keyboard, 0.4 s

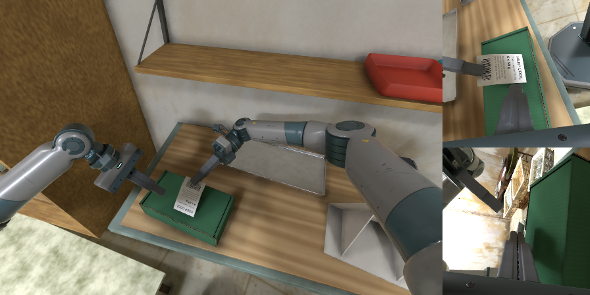R -87 554 375, -67 30 -68, 13 95 29, 0. L -189 528 321, 58 82 -2, -40 26 -88, 0. Base. Head 0 46. Camera 1539, 0 72 69, 100 0 0

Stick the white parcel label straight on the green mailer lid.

R> f11 s3 i1 x1 L> d4 f3 s2 k2 j1
